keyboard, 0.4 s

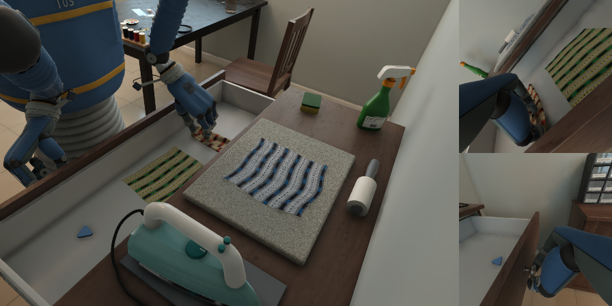R -455 693 587, 42 85 -32, -59 -1 -81, 7, tips 25 45 198, 31 83 198, 11 72 101, -19 69 90. L -61 693 924, 18 96 20, -81 2 59, 23, tips 26 -41 198, 28 -109 200, 11 -70 120, -18 -64 106. Camera 730, 5 65 76, 100 -8 0

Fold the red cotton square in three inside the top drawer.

R> x7 L> d2 r25 s4 k6 j5 z9
